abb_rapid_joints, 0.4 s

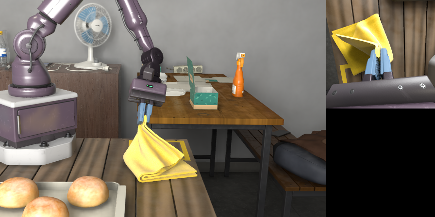R joints -55 35 -14 121 -39 38 114, 299 150 131, 27 -44 -86, -63 -75 19, 5. Camera 1025 -605 417, -64 73 -24, 75 66 3
MoveAbsJ [-54.5,34.9,-13.6,121.4,-39.0,38.0,114.2], vmax, fine, tool0;
g_MoveTo 5.2;

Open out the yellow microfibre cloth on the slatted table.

MoveAbsJ [-53.3,32.5,-14.4,129.1,-33.6,36.4,146.3], vmax, fine, tool0;
g_MoveTo 5.1;
